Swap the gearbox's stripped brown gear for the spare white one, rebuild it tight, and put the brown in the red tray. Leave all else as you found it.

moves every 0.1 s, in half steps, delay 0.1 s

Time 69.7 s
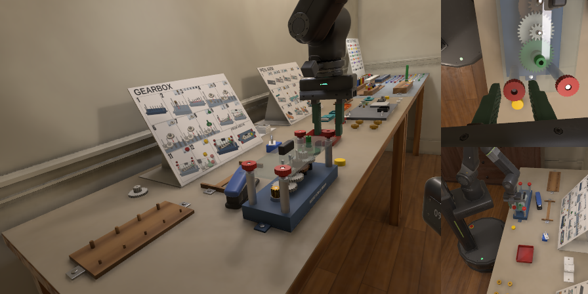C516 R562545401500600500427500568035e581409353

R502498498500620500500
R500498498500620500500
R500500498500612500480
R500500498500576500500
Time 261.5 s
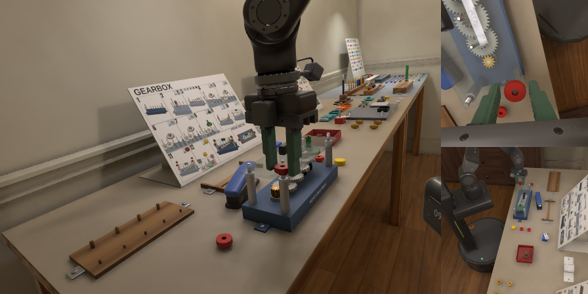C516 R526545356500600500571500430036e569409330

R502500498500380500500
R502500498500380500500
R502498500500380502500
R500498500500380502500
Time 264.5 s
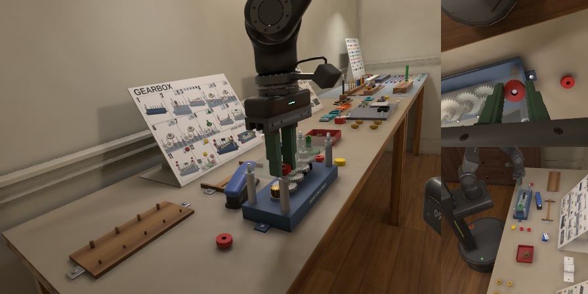C516 R526545355500600500418500443026e569409329

R502500502500620500500
R502500502500620500500
R502500502500620500500
R502500502500620500500
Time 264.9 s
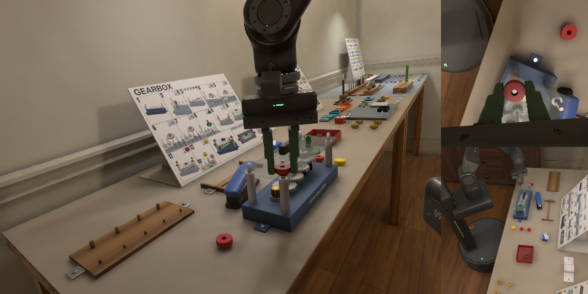C516 R526545355500600500404500528026e568409329

R502500502500620500500
R502500502500612500515
R502500502500576500510
R504500502500536500500
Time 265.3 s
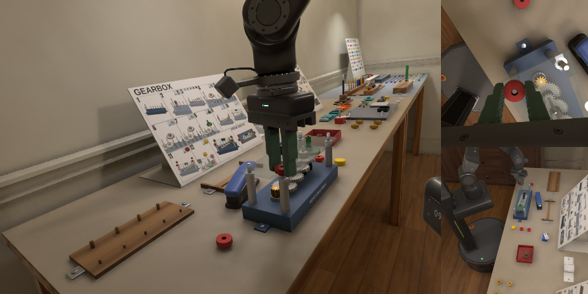C516 R526545355500600500460500591026e568409330

R502500500500512500500
R502498500
hold
hold
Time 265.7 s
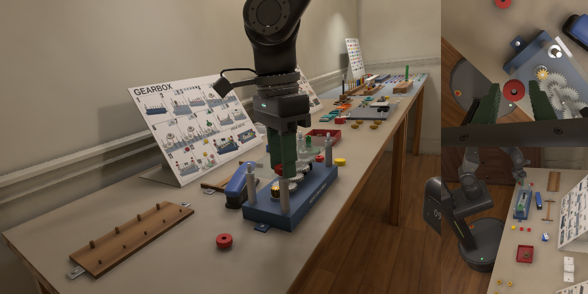C516 R526546356500600500476500597036e568409330

hold
hold
R500500498500452500500
R500500498500402500500
R502498500500382502500
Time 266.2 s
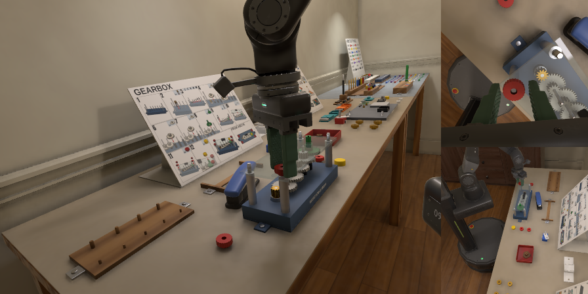C516 R526546356500600500463500593036e568409330

R502498500500380502500
R502500500500380500500
R500500500500380500500
R500498500500380500500
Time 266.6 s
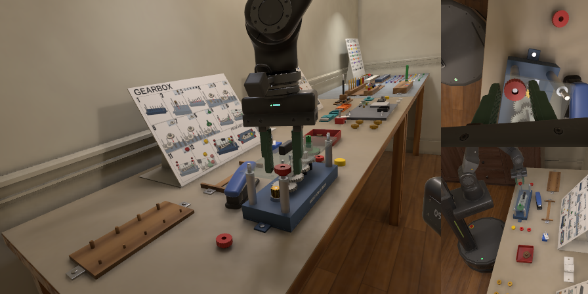C516 R526546355500600500405500530036e569409330

R502498500500380500500
R502500500500380500500
R502500500500380500500
R500500500500380500500
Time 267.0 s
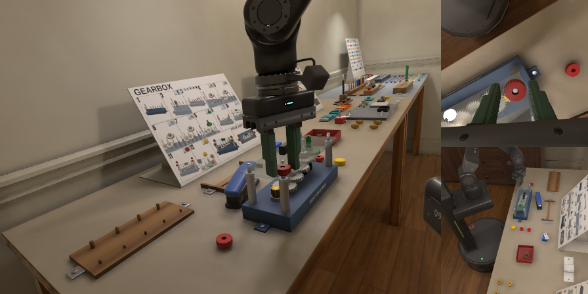C516 R526545356500600500417500444036e569409330

R500498498500380500500
R502498498500380500500
R502500500500380500500
R502500500500380500500
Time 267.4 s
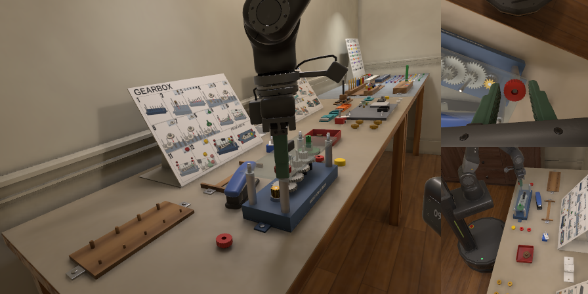C516 R526545355500600500491500400036e569409330

R500500500500380500500
R502498500500380502500
R502498500500382502500
R502498500500382500500
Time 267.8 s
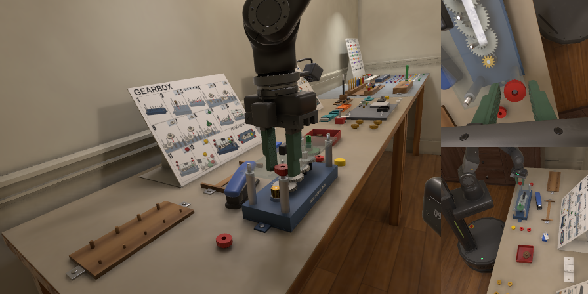C516 R526546356500600500572500430036e568409330

R500500500500380500500
R500500500500380500500
R502500500500380500500
R502498498500380500500
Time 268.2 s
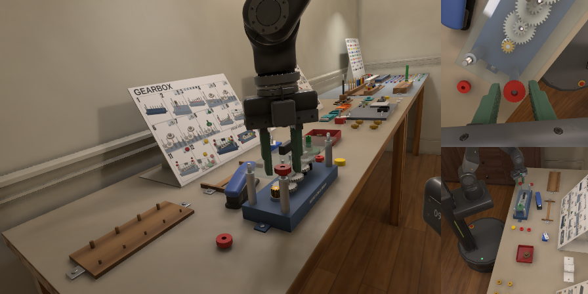C516 R526546356500600500599500511036e568409330

R502498498500388502480
R502500500500424502500
R502500500500464500500
R500500500500488500500
